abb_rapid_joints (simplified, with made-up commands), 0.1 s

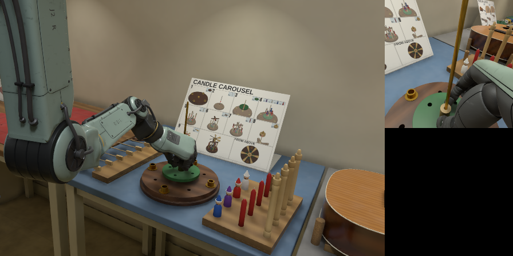R joints -17 -4 94 -40 -64 102, 581 33 80, 44 15 -88, 39 -92 3, 11, tips 20 36 149, 21 77 150, 8 54 77, -14 51 68. Torso joints 780. Base. Camera -221 -413 527, 84 43 -34, 48 -87 7
MoveAbsJ [-17.1,-3.8,94.1,-40.3,-64.4,102.3], v10, fine, tool0;
g_MoveTo 10.6;
Set_thumb [20.2,35.9,148.6];
Set_index [20.8,77.4,150.0];
Set_middle [8.3,53.9,76.6];
Set_ring [-13.6,51.1,68.1];
Set_torso [780.0];
Set_base [0.0,0.0,0.0];

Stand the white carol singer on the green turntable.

MoveAbsJ [-17.1,-4.4,95.7,-40.0,-65.2,101.6], v80, fine, tool0;
g_MoveTo 19.9;
Set_thumb [20.1,29.0,148.6];
Set_index [20.0,83.5,149.8];
Set_middle [8.3,52.9,85.6];
Set_ring [-13.6,48.1,76.1];
